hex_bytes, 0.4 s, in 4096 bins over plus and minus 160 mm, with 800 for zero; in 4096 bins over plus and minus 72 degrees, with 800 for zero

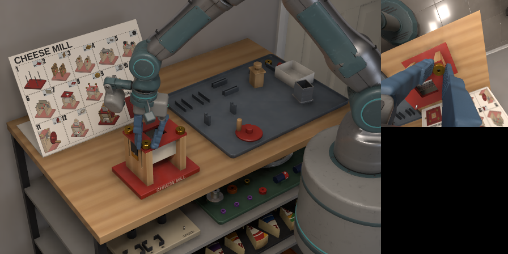R -120 1009 1311, -8 100 0, -100 -8 5, 24. Base. Camera 1165, 0 59 81, 100 -1 0

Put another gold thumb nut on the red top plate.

7BF7F78008067C0A76FFF800800800
